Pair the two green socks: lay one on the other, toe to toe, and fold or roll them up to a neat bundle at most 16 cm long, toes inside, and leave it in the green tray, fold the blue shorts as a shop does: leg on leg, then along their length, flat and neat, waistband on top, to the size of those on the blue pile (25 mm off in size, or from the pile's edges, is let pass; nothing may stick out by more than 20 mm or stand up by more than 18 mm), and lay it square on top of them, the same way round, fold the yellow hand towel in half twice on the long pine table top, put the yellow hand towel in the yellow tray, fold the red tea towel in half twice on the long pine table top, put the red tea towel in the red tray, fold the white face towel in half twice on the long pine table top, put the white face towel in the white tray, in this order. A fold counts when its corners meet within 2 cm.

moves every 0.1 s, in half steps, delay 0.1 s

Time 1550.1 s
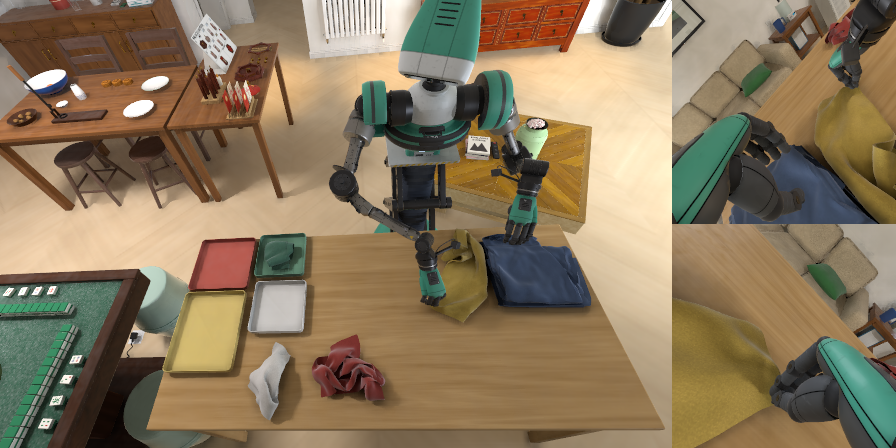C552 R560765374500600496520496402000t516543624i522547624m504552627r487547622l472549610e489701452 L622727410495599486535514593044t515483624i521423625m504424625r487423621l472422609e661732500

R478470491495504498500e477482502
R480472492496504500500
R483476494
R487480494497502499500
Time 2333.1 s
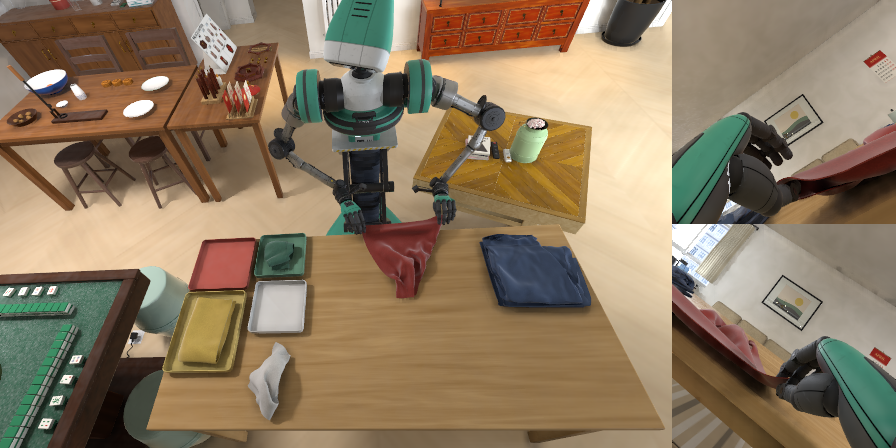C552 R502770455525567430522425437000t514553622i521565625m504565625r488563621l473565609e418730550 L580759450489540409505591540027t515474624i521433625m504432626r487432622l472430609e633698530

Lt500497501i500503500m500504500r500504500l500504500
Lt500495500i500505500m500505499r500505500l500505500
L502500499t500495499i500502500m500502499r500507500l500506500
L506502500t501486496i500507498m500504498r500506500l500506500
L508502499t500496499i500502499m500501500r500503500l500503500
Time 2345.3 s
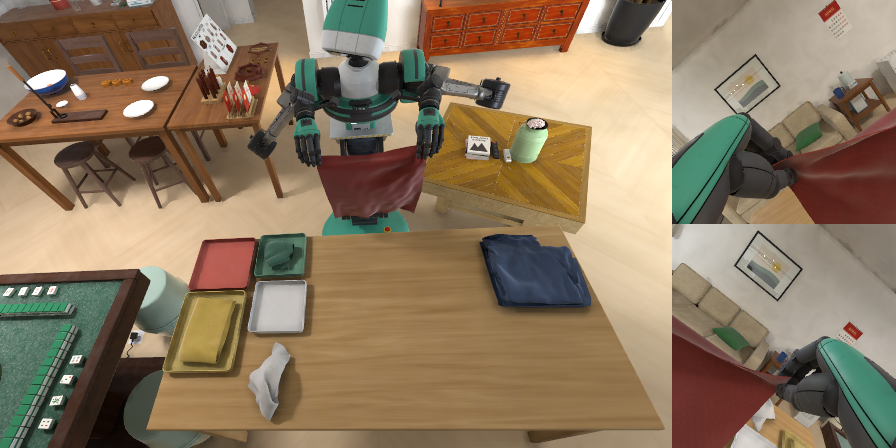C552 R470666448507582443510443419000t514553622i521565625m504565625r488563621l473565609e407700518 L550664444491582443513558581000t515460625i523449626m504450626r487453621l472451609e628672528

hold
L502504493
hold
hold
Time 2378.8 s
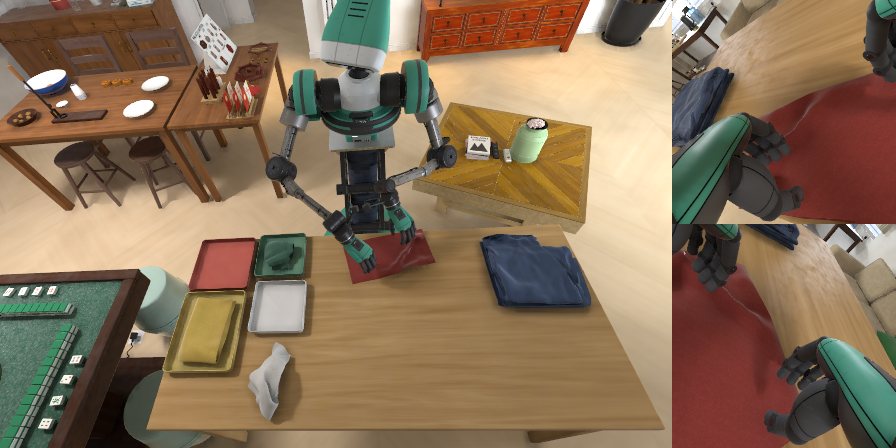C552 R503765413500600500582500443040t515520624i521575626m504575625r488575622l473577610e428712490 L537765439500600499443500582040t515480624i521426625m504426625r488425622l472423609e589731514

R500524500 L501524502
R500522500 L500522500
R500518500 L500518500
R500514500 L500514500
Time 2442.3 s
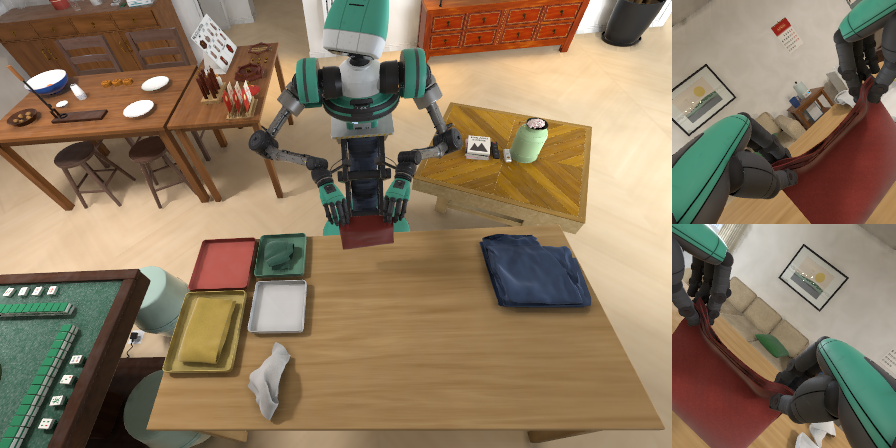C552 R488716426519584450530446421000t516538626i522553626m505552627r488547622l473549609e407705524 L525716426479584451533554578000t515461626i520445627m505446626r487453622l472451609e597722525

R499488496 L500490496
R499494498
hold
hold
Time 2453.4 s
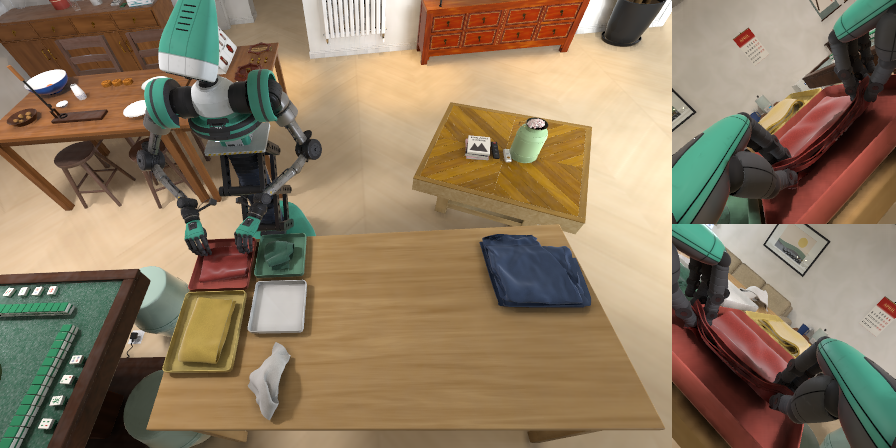C552 R343767437519585451530448420000t516538626i522553626m505552627r488547622l473549609e267727540 L379768438479584450533554577001t515461626i520445626m505446626r487453622l472451609e448736549

R499500498495500498500 L500500489494500502500
R499500496495500498500 L500500489494500502500
L500502494
L500500496498500501500
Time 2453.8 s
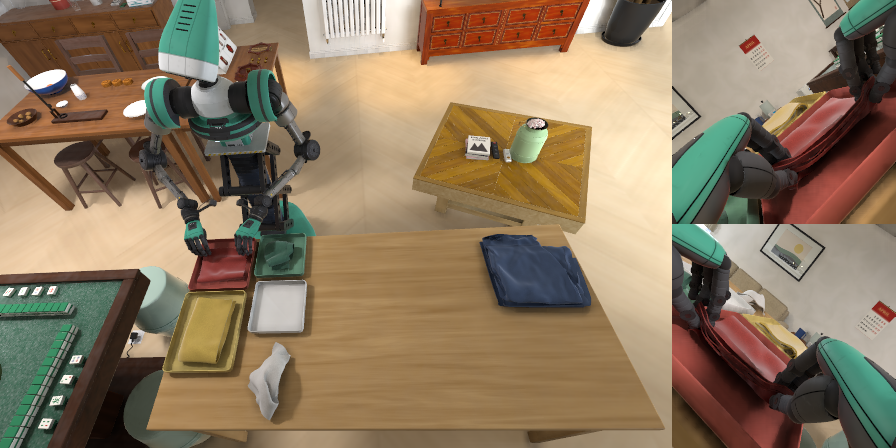C552 R342767436520583448530445422000t516538626i522553626m505552627r488547622l473549609e268728542 L379768435477582447532558575000t515461626i520445626m505446626r487453622l472451609e446737549

hold
hold
hold
hold
hold
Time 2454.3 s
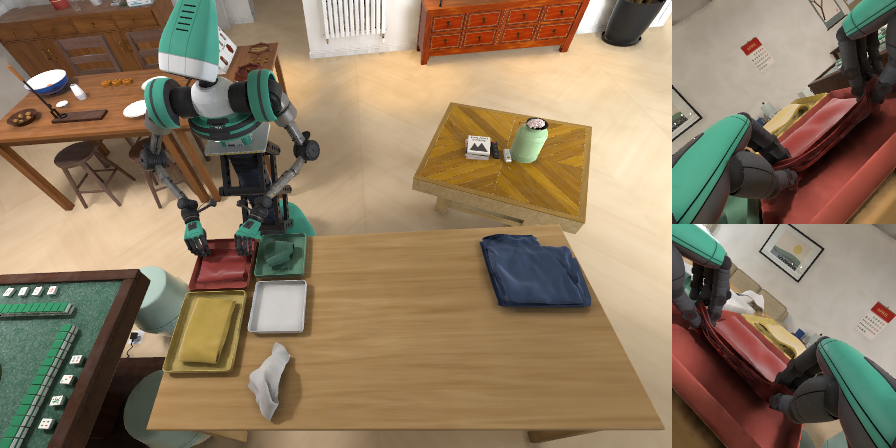C552 R342767436520583448530444422000t516538626i522553626m505552627r488547622l473549609e269728542 L379768435477581446532559574000t515461626i520445626m505446626r487453622l472451609e445737548

hold
hold
hold
hold
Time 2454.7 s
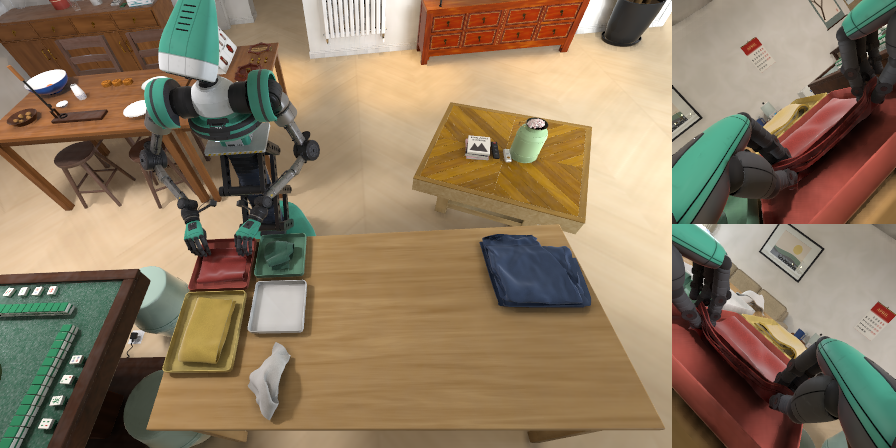C552 R342767436520583448530444422000t516538626i522553626m505552627r488547622l473549609e269728542 L379768435477581446532559574000t515461626i520445626m505446626r487453622l472451609e445737548

hold
hold
hold
hold
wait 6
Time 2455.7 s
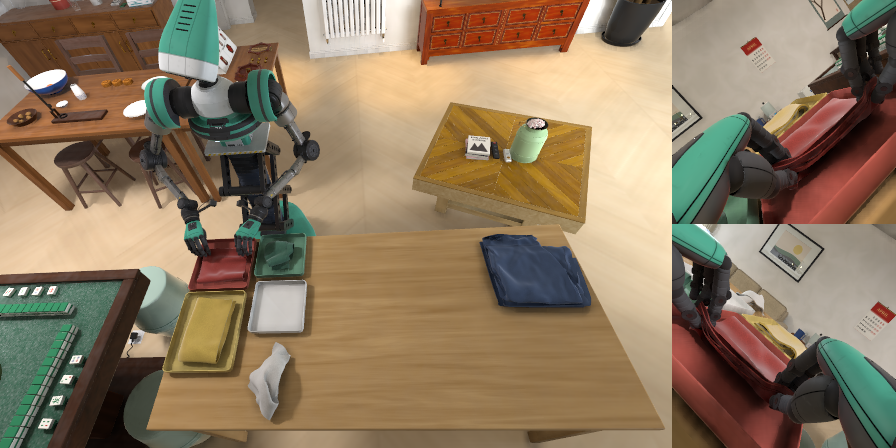C552 R342767436520583448530444422000t516538626i522553626m505552627r488547622l473549609e269728542 L379768435477581446532559574000t515461626i520445626m505446626r487453622l472451609e445737548

hold
hold
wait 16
R499496498 L500498500
R499492496 L499492498
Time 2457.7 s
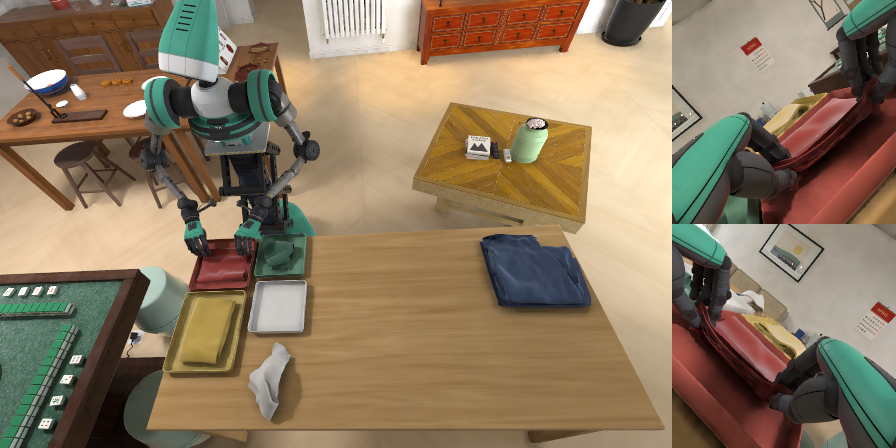C552 R342767436520583448530444422000t516538626i522553626m505552627r488547622l473549609e269728542 L379768435477581446532559574000t515461626i520445626m505446626r487453622l472451609e445737548

R500482494 L500482496
R501476491 L502474493502500499500
R501468485e486484475 L501466491504500499500
R502462482e485482471 L502462489
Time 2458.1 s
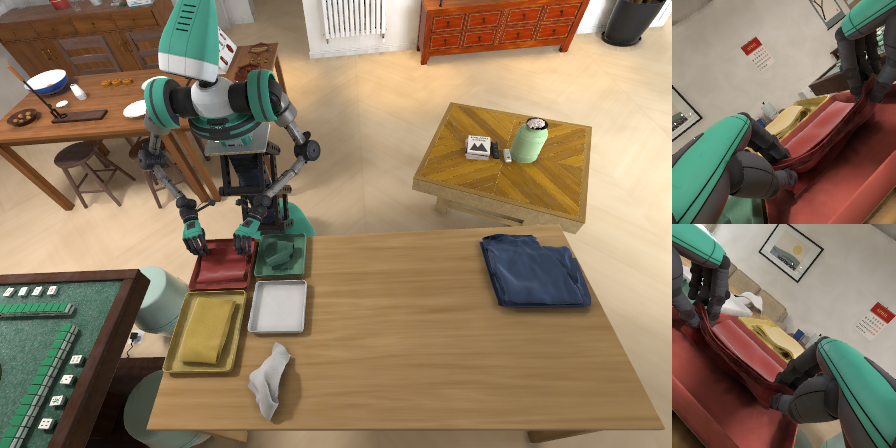C552 R342764435520583448530444422000t516538626i522553626m505552627r488547622l473549609e268727541 L379765434477581446532558575000t515461626i520445626m505446626r487453622l472451609e447736547

R500460478e488482473 L501460487502500499500
R500462478e490484474 L503462484504500499500
R500462477e491482471 L503460480
R500462477 L502462478504500499500
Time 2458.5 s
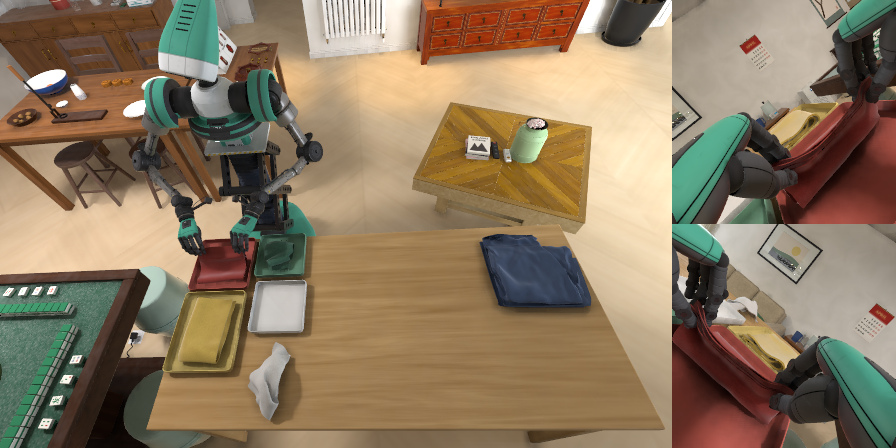C552 R343756431520583448530444422000t516538626i522553626m505552627r488547622l473549609e265724535 L380757431478583448532556576000t515461626i520445626m505446626r487453622l472451609e450734541

R499462475503500501500 L501464474
R498464473 L500464472504500499500
R500464470503500501500 L500464470
R500466470503500501500 L501466470
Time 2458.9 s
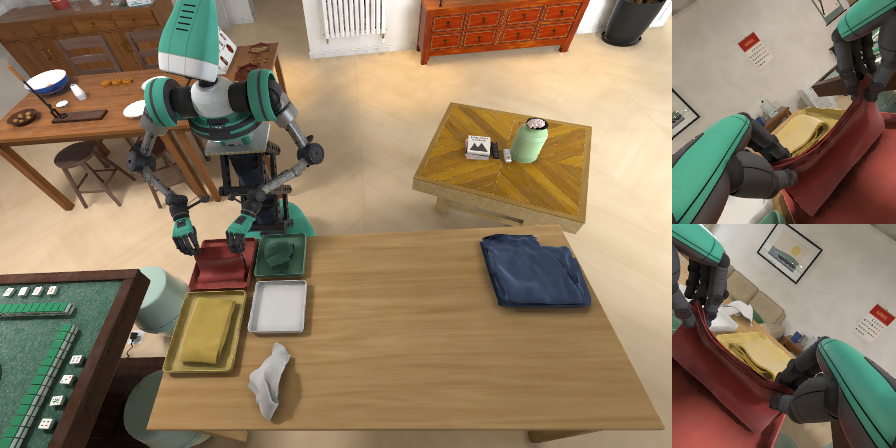C552 R342748425520584449530445422000t516538626i522553626m505552627r488547622l473549609e264720528 L380749426479584450533554577000t515461626i520445626m505446626r487453622l472451609e451732534

R499468468503500501500 L501470468502500499500
R498470467 L501470468
R497470465 L500472466
R498472467 L500474466
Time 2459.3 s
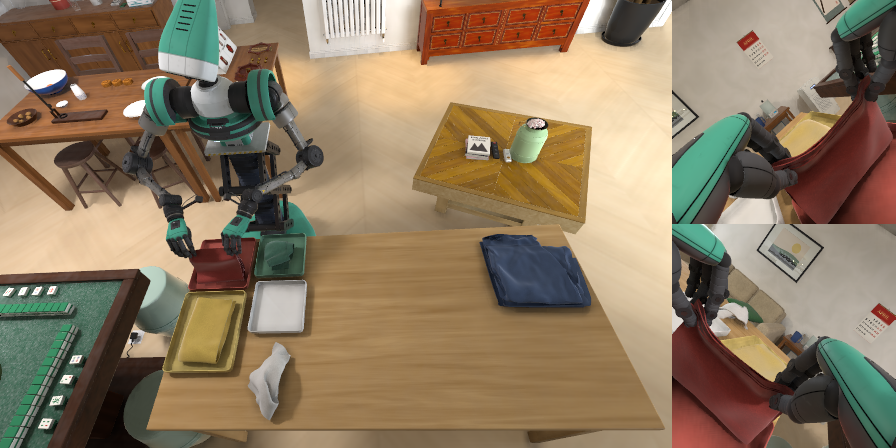C552 R342742418519585451530447421000t516538626i522553626m505552627r488547622l473549609e264716521 L379742419479585451533553578000t515461626i520445626m505446626r487453622l472451609e451729526

R497474465 L499474464
R499476464 L501476463
R500480466 L502480465
R500486472 L500486472
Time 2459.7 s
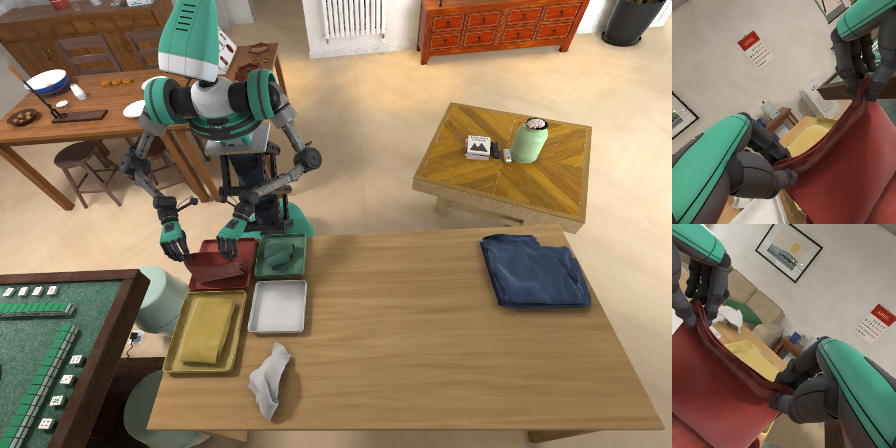C552 R342736411519585451530447421000t516538626i522553626m505552627r488547622l473549609e266713515 L379737411479585451533553578000t515461626i520445626m505446626r487453622l472451609e449726518

R499490481 L499490481
R498492490 L500494489
R499496496 L500496496
hold
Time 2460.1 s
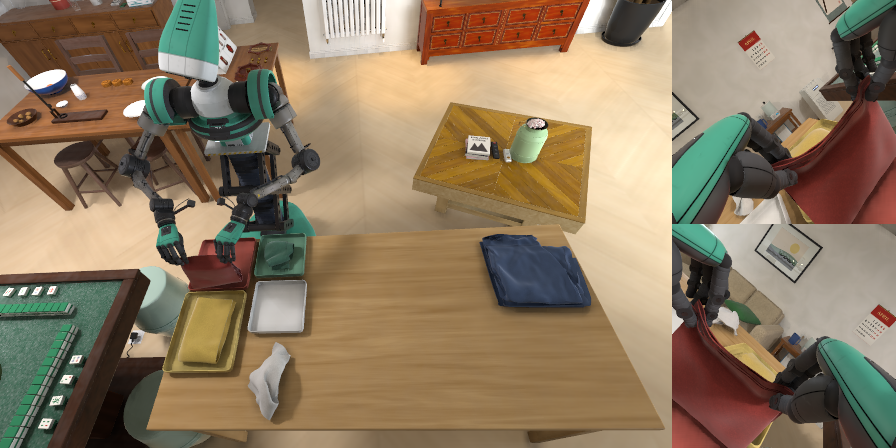C552 R342734406519585451530447421000t516538626i522553626m505552627r488547622l473549609e268712512 L379735407479585451533553578000t515461626i520445626m505446626r487453622l472451609e448725515

hold
hold
hold
hold
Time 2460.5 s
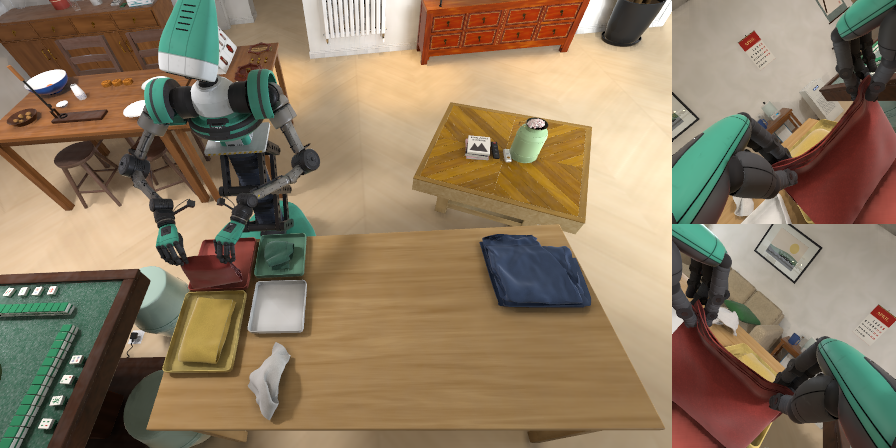C552 R342734406519585450530447421000t516538626i522553626m505552627r488547622l473549609e268712512 L379735406479585451533553578000t515461626i520445626m505446626r487453622l472451609e448725514

hold
R500500500
hold
hold
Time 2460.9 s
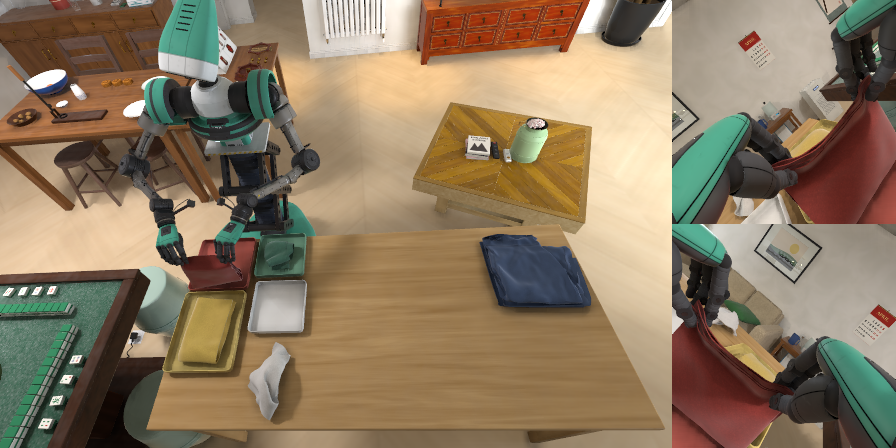C552 R342734406519585450530447421000t516538626i522553626m505552627r488547622l473549609e268712512 L379735406479585451533553578000t515461626i520445626m505446626r487453622l472451609e448725514

hold
hold
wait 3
R500502500 L501502497
R498506501498500501500 L502506493498500501500
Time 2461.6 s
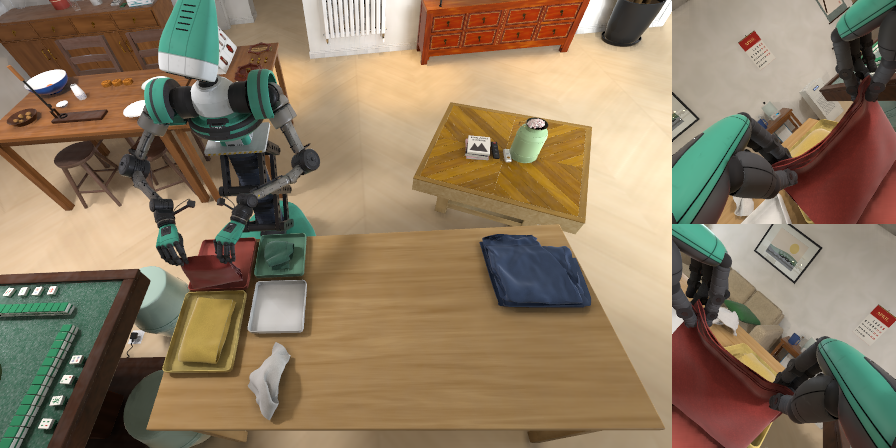C552 R342734406519585450530447421000t516538626i522553626m505552627r488547622l473549609e268712512 L379735406479585451533553578000t515461626i520445626m505446626r487453622l472451609e448725515

R498512501496500500500 L503512490496500501500
R499516503495500498500 L503516490494500502500
R500516506 L501516497
R498514511 L501514508
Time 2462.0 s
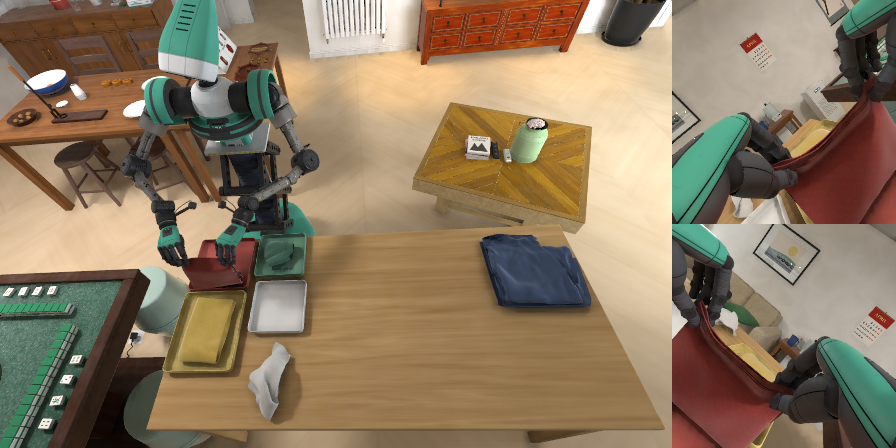C552 R342736406520583448530445422000t516538626i522553626m505552627r488547622l473549609e268714513 L379737404478583449533555577000t515461626i520445626m505446626r487453622l472451609e447725515

R500510522 L502510523
R499508532 L504508533
R499508537e483504523 L502508540
R499510537 L501508542
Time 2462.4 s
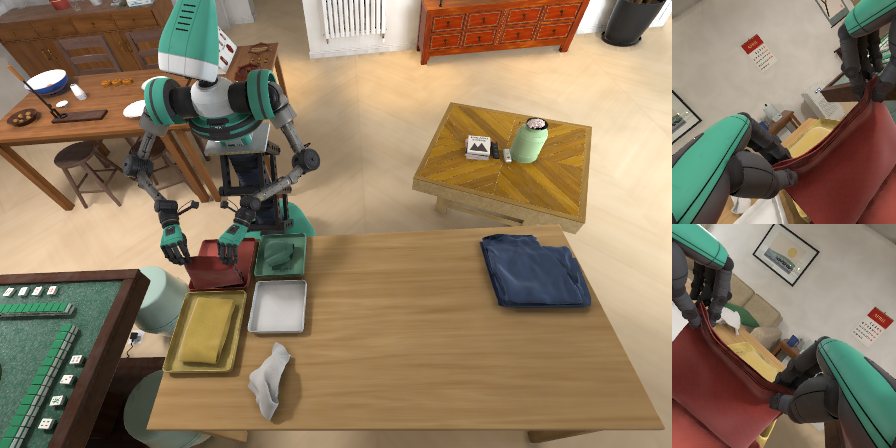C552 R342739410520583448530444422000t516538626i522553626m505552627r488547622l473549609e267716517 L380740408478583449532556577000t515461626i520445626m505446626r487453622l472451609e448727519

R500512534 L501510538
R499514532 L502514533
R498514529 L501516532
R500516528 L501518532
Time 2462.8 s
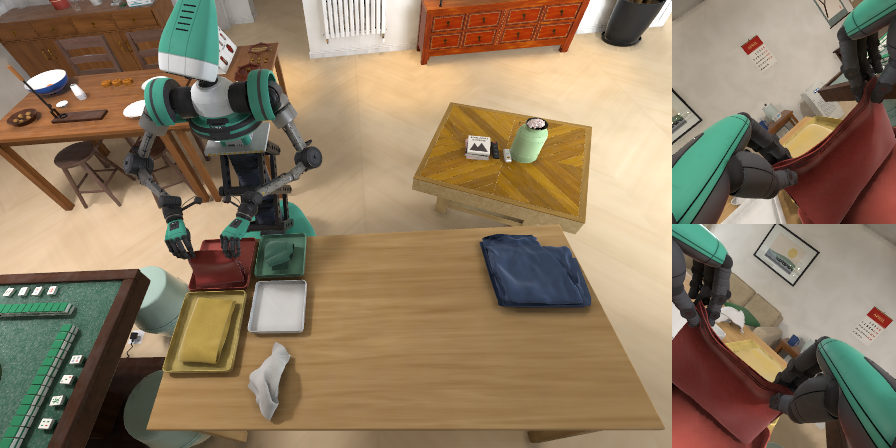C552 R342741418520583448530444423000t516538626i522553626m505552627r488547622l473549609e265718522 L380742417478583449532556576000t515461626i520445626m505446626r487453622l472451609e450730526

R500518528 L500518530
R499520526 L500520528
R498520524 L500520528
R500522523 L502522527
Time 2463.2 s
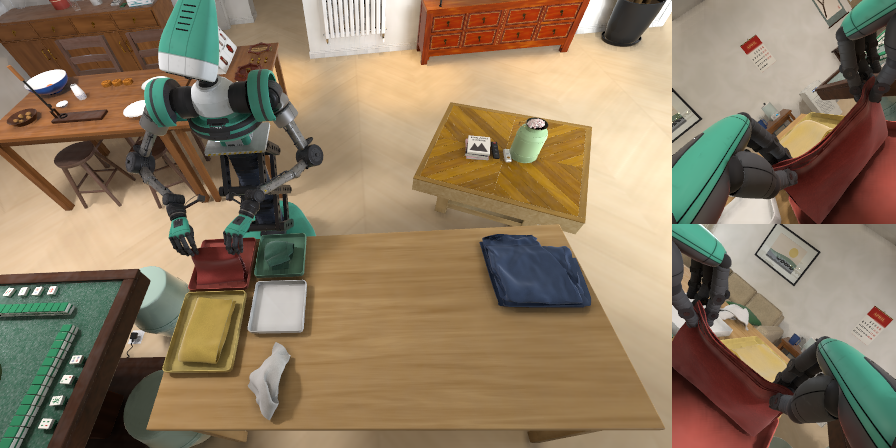C552 R342745424520583448530444422000t516538626i522553626m505552627r488547622l473549609e264720527 L380746423478583449532556577000t515461626i520445626m505446626r487453622l472451609e450732532

R500524523 L503524526
R500524523 L503526525
R498524522 L500526523e502504527
R498526522 L500526523e501504525
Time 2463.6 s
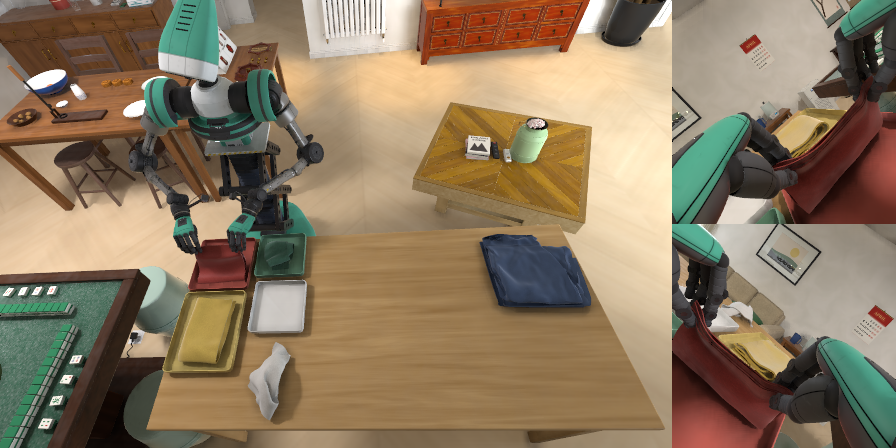C552 R343750429520583448530444422000t516538626i522553626m505552627r488547622l473549609e264722532 L380751429478583449532556576001t515461626i520445627m505446626r487453622l472451609e451733538

R499528520 L502528523e499504526
R501530519 L501530521e496506525
R500530517 L502530516e494506524
R499530515 L501530515e493506522
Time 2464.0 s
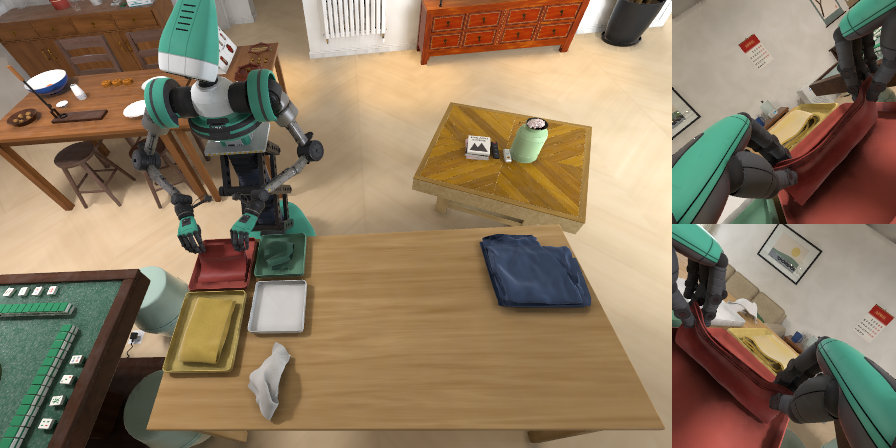C552 R343756433520583448530444422000t516538626i522553626m505552627r488547622l473549609e265724537 L380757433478583449532556576001t515461626i520445626m505446626r487453622l472451609e450734544

R499532513 L501530515e492504520
R499532513 L502530512e492504518
R500528511 L502528510e491504516
R498524507 L500524506e492504512
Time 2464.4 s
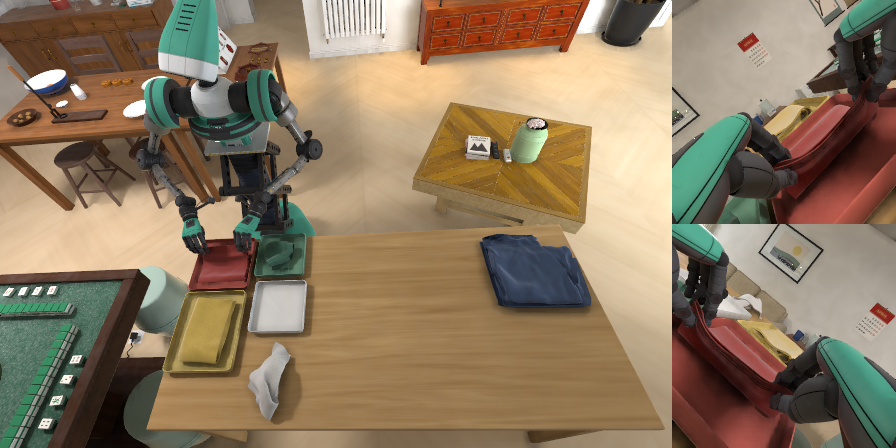C552 R343763436520583448530444423000t516538626i522553626m505552627r488547622l473549609e267727541 L380764436478583449532556576001t515461626i520445627m505446626r487453622l472451609e449735548

R498518505 L500518504e494504507
R499510503 L501512502e497502503
Le498500501
hold
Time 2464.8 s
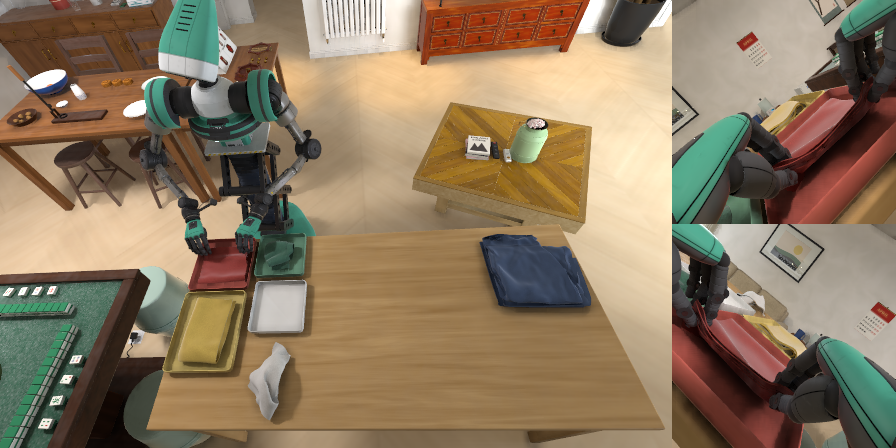C552 R343767437520583448530444422000t516538626i522553626m505552627r488547622l473549609e269728543 L380768437478583449532556576001t515461626i520445627m505446626r487453622l472451609e447736550

hold
hold
R499500498t501522491i498488495m500492495r500502500l499502500 L499500498t502478491i500513495m500506496r500498500l500499500
Rt500508496i498499499m499503498r499511501l498509501 Lt501492496i501502498m499497498r499489501l499493501
R500498496503500501500t499492498i499512500m499511498r499519500l498517501 L499498496504500499500t500508498i501490499m499488499r499484501l499481501
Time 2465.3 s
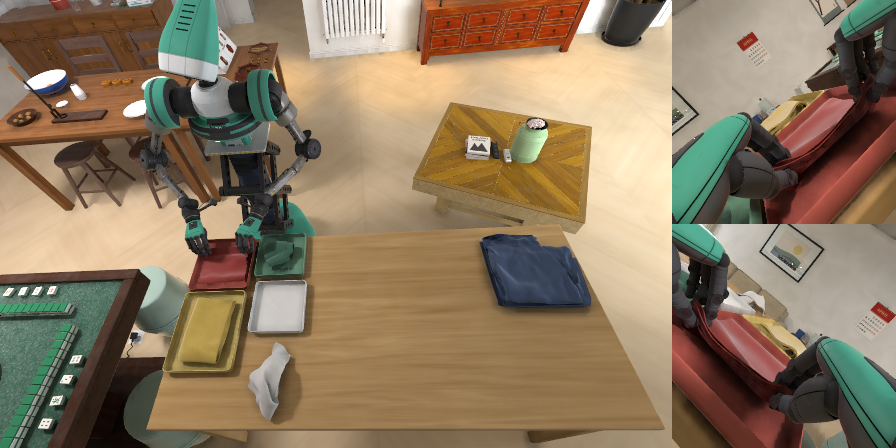C552 R343767437520583448530444422000t516538626i522553626m504552627r488548622l472550609e269728543 L380768437478583449532556576001t515461625i520445627m504446626r487453622l472450609e447736550

R500498494508500504500t499487499i499513499m500517499r500520500l500518500 L498498494507500497500t500514499i500486499m500487499r500483500l500479500
R503498490508500504500t499484499i499516498m500515499 L495496491507500497500t500517500i500485499m500487500l501485499
R505500492508500504500t500490500i500509499r501507499l501507499 L495498491507500495500t500511500i500492499m500493500r501491499
R504500494508500504500t500497500i500504500m500503500l501504500 L497498493509500495500t500504500i500498500l501498499
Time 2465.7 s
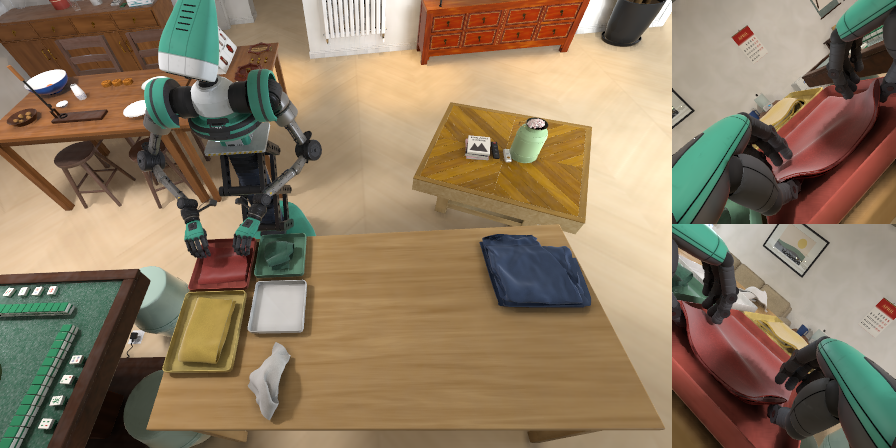C552 R343767436518586452531448420028t515525624i521568625m504568625r487568622l472568610e268727540 L380767436480586452533552579029t515475624i521431625m504432625r487435622l472430610e448735547

R502498495508500504500 L498498494507500497500
R503498497i500499500l500502500 L498498494t500499500m500501500
R501500497503500501500i500499500 L499498496502500499500
R502500499 L499498498502500499500
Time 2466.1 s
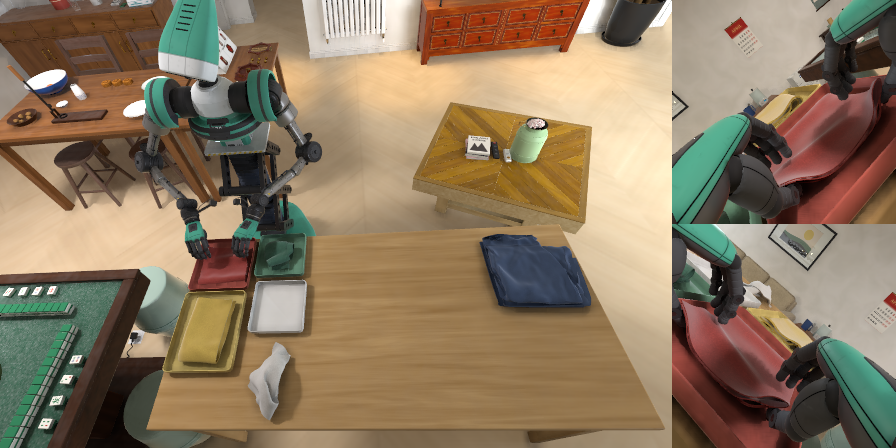C552 R344767435517588456532453418031t515524624i521570625m504570625r488570621l473572610e267726536 L379767435481588456534548581031t515476624i521430625m504430625r488430621l473428609e448735543

hold
hold
hold
R501498502503500501500 L499500503502500499500
R501500502505500502500 L500500504506500498500
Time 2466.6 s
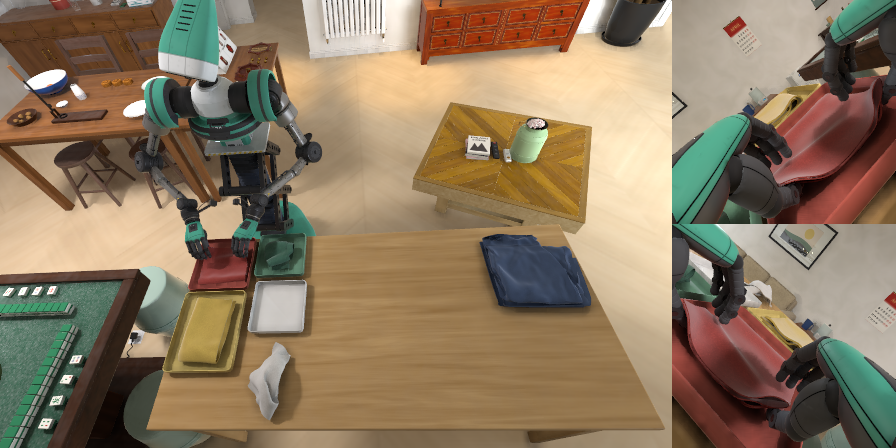C552 R344767435517588456532453418030t515524624i521569625m504570625r488570621l472572609e267726536 L379767435482588457534547581030t515476624i521431625m504431625r488430621l473428609e448735542

R500502504510500503500 L500500506509500497500
R498502507514500503500e485482478 L501502508513500495500
R498500511517500506500 L502502510517500494500e513490478
R499500513520498508500 L500502513520500490500e514490475
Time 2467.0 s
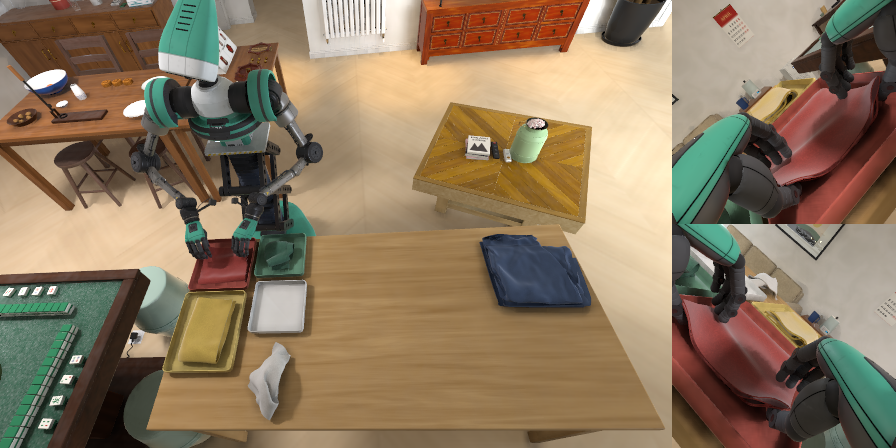C552 R344768437514592463533461414030t515524624i521569625m504570625r488570621l472572609e266723533 L379768437484592464536539585030t515476624i521431625m504431625r488430621l473428609e450734541

R499500515521498509500 L503500514520500490500
R497500516521500509500 L504500516521500492500
R497498516517500506500 L504498516517500494500
R499498513512500504500 L502496512511500496500
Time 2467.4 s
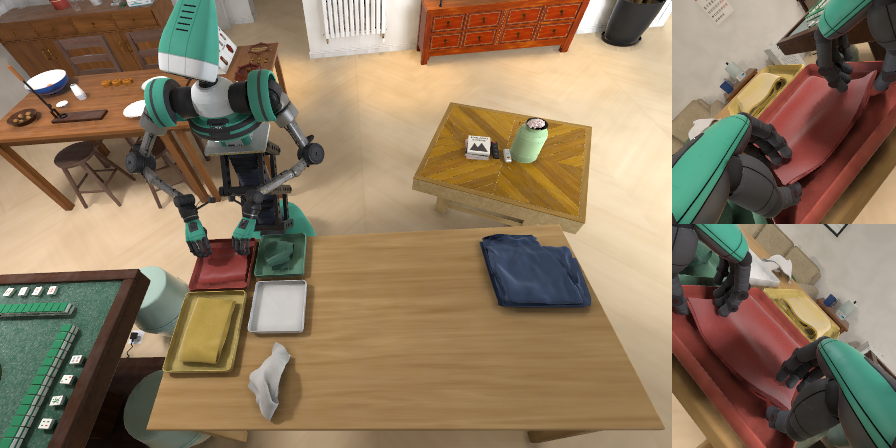C552 R343768440509597477535476410030t515524624i521569625m504570625r488570621l472572609e264720528 L380768440490597477538525589030t515476624i521431625m504431625r488430621l473428609e451732536

R498494511 L502494510
R497490510 L502490510
R498486507 L502486510
R500482506 L501482508
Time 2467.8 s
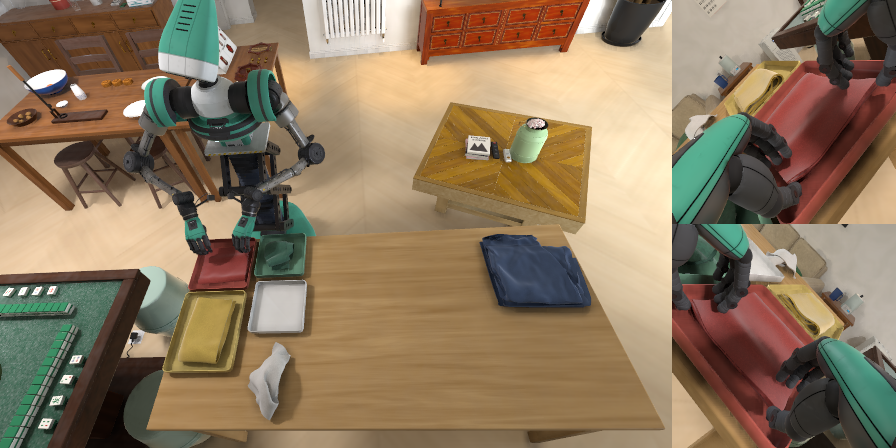C552 R342767443507598481535479409030t515524624i521569625m504570625r488570621l472572609e263718527 L381767443492598481538521590030t515476624i521431625m504431625r488430621l473428609e452732535

R500482504 L501482504
R499482503 L501484502
R498486501 L500488500
R500492500 L500490500
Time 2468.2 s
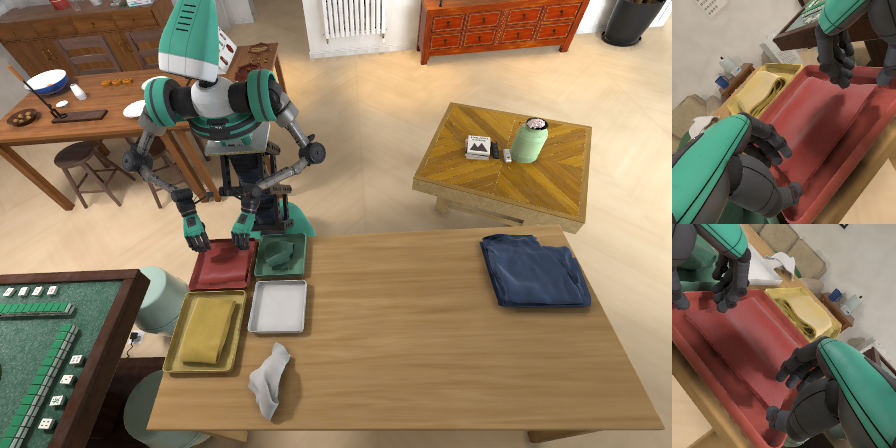C552 R342763444507598481535479409030t515524624i521569625m504570625r488570621l472572609e262718527 L381763443492598481538521590030t515476624i521431625m504431625r488430621l473428609e453731535

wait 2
R500498500
hold
R500498500
hold
R500494500 L500496500
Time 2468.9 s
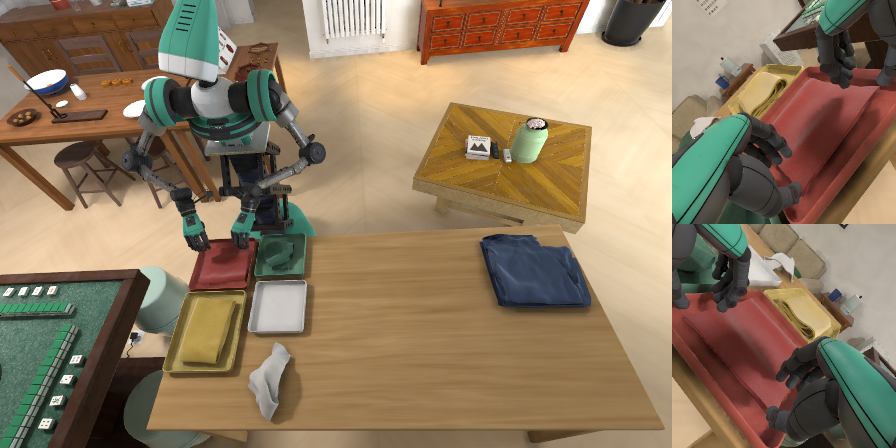C552 R342763444507598481535479409030t515524624i521569625m504570625r488570621l472572609e262717527 L381763443492598481538521590030t515476624i521431625m504431625r488430621l473428609e453731535

R500486500 L501486502
R500472500500502500500 L501470502500498500500
R497456499500504500500 L502454499500496500500
R495444498500506500500 L503442497500496500500
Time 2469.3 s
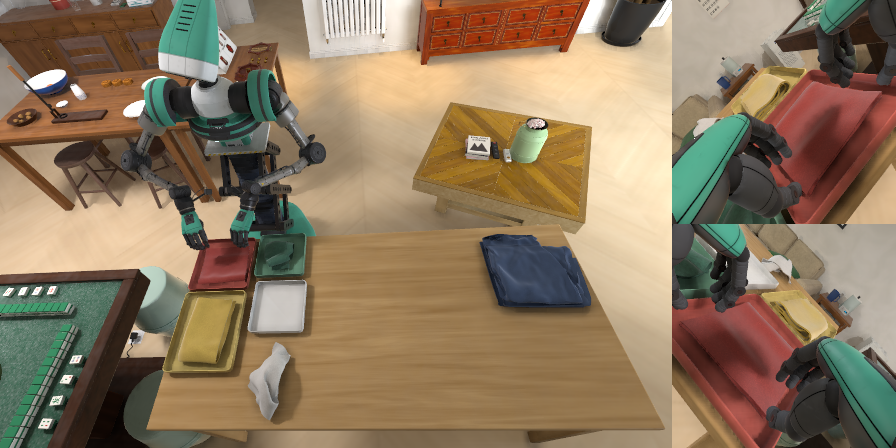C552 R342758444507598481534479408030t515524624i521569625m504570625r488570621l472572609e261717526 L381758444492598481537521591030t515476624i521431625m504431625r488430621l473428609e454731534

R494438496500506500500 L506438493500494500500
R492440484500506500500 L508442482500492500500
R488446468500506500500e500482472 L513446465500492500500
R483452449497508499500e507482467 L519454448498492501500
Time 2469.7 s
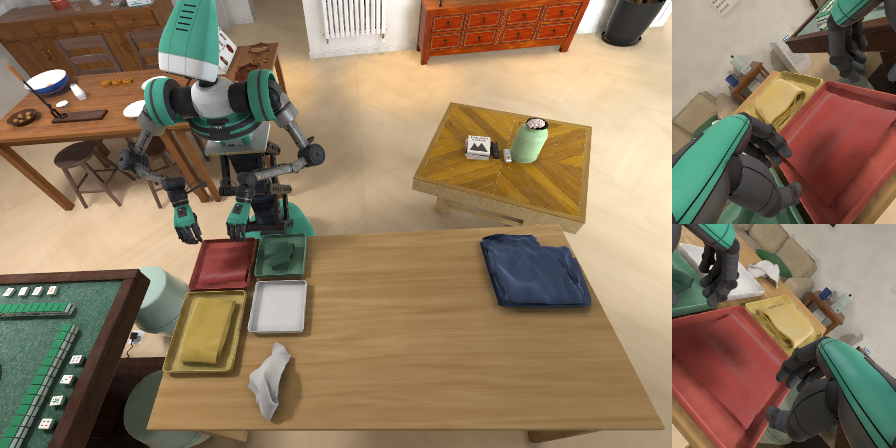C552 R341746441507598480530479407030t515524624i521569625m504570625r488570621l472572609e260714524 L382746441492598480532521592030t515476624i521431625m504431625r488430621l473428609e453730530

R480460430497510499500 L523462430497492499500
R480468422497508499500 L523468423497492499500
R480478422497506499500 L523478425496494501500
R483486438496506500500 L518488440496496501500
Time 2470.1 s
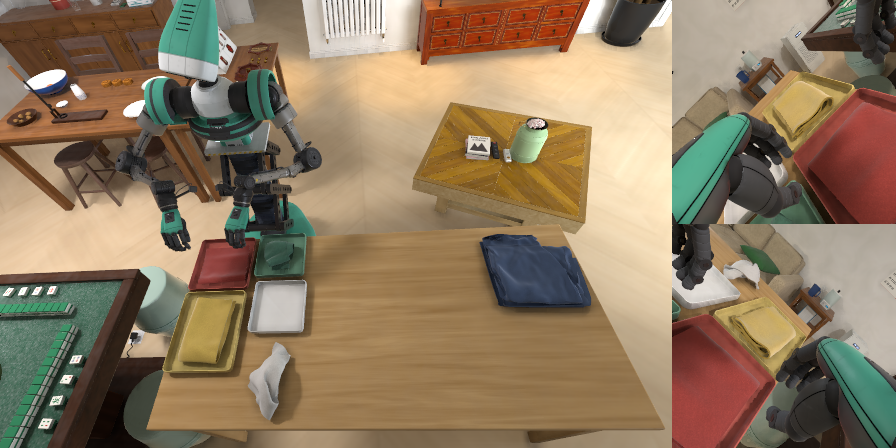C552 R336738426506597478524477406030t515524624i521569625m504570625r488570621l472572609e263711516 L387738426494597478527522594030t515476624i521431625m504431625r488430621l473428609e449727520

R489494459 L512492459496496501500
R494498479 L507494478
R497498493 L503498490
hold
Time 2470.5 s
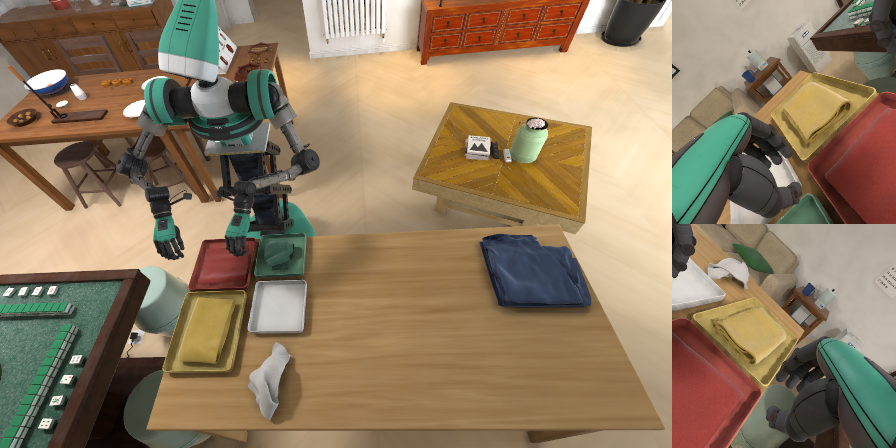C552 R334737418506597477523476406030t515524624i521569625m504570625r488570621l472572609e266711512 L389737418494597477525524594030t515476624i521431625m504431625r488430621l473428609e448726515

hold
L501500502
B502502500
B506507500
B512515500
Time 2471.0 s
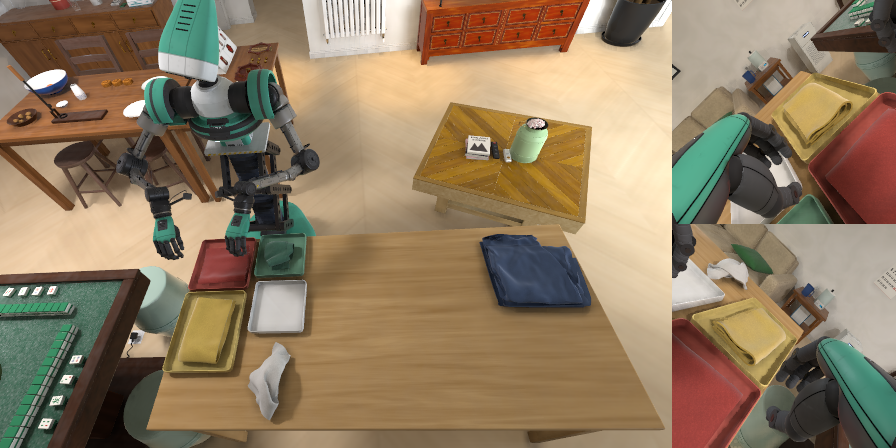C552 R334737418506597476522476406030t515524624i521569625m504570625r488570621l472572609e266711512 L389737418494597476525524594030t515476624i521431625m504431625r488430621l473428609e448726515

B518523501
B524531501
B529538501
B533543501
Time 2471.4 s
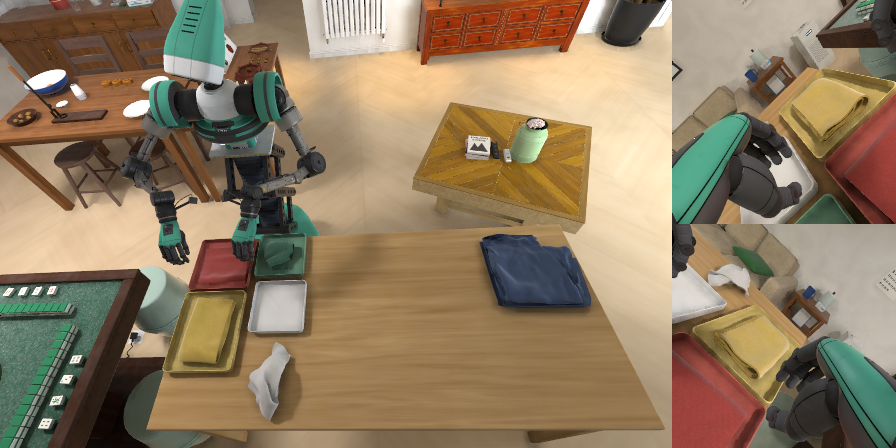C552 R343737411506597476523475406030t515524624i521569625m504570625r488570621l472572609e275711504 L399737411494597476525525594030t515476624i521431625m504431625r488430621l473428609e457726508

B537546502
B539549502
B540551501
B540551501
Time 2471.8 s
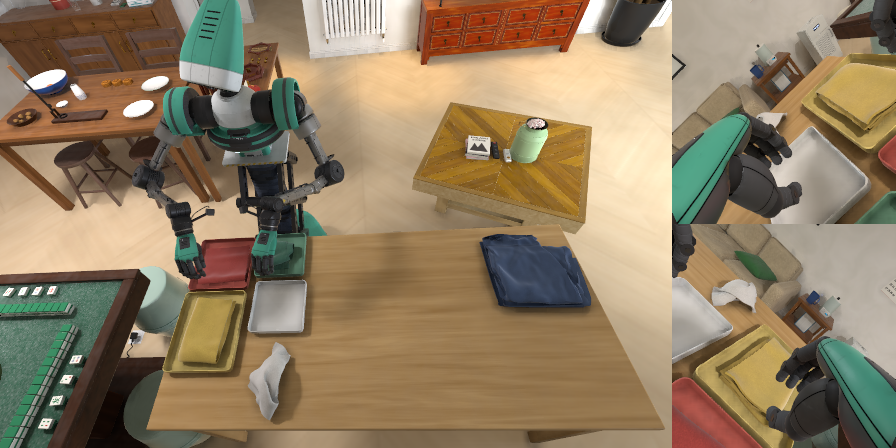C552 R363737395506597476523476406030t515524624i521569625m504570625r488570621l472572609e294711488 L419737395494597476525525594030t515476624i521431625m504431625r488430621l473428609e476726493

B539550502
B537547502
B533543501
B529537501
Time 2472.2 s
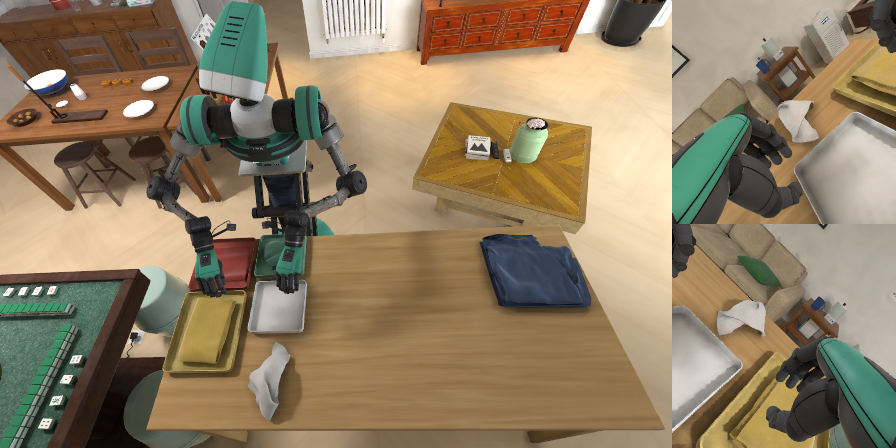C552 R385737378506597477524476406030t515524624i521569625m504570625r488570621l472572609e316711471 L441737378494597476524524594030t515476624i521431625m504431625r488430621l473428609e497726476

B524531501
B519524501
B513516500
B506507500
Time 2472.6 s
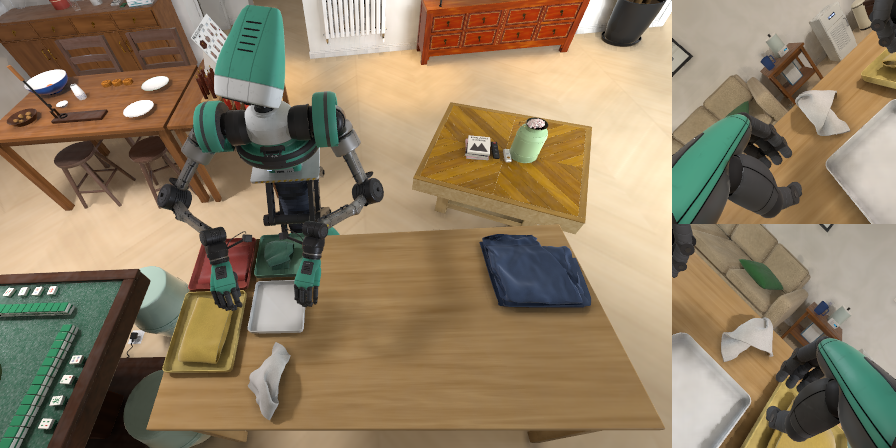C552 R399737367506597477524476406030t515524624i521569625m504570625r488570621l472572609e329711460 L455737367494597477524524594030t515476624i521431625m504431625r488430621l473428609e511726466

hold
hold
hold
hold
